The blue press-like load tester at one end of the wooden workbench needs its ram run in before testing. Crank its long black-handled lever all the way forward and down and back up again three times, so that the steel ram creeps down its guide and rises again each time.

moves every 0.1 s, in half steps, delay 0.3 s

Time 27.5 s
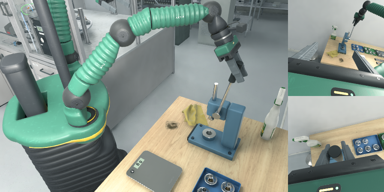C536 R584612422545584469443500418034e476565434 L464578568577539449445499416110e390544527

R463462521500500500540
R449448533500500500539
R437438540
R430430544
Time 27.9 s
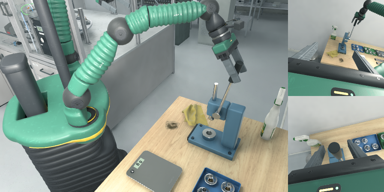C536 R581610423545584469443500418078e474563434 L464578568577539449445499416110e390544527

R428428545
R431430543
R445446534
R464464523
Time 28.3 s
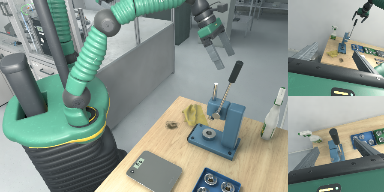C536 R568596432546583469443500418110e463556436 L464578568577539449445499417110e390544527

R482482510
hold
hold
hold
